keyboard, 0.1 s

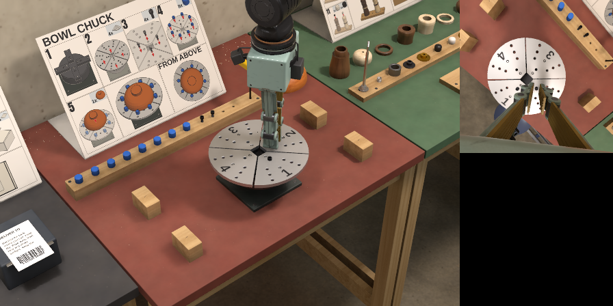R 66 1073 1297, 0 100 0, 28 0 96, 16. Camera 1192, -2 65 76, 100 3 0

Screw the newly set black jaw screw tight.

> q9
